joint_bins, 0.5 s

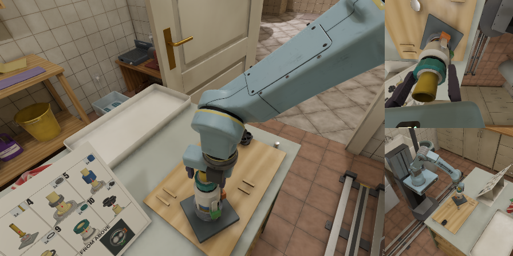R joints 8 32 25 104 -33 56 -94, 545 88 193, 0 0 -100, -96 -26 0, 67. Torso joints 555. Camera 411 306 603, 50 -54 -68, -79 -61 -9

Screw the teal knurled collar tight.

150 136 152 122 107 138 25 236 128
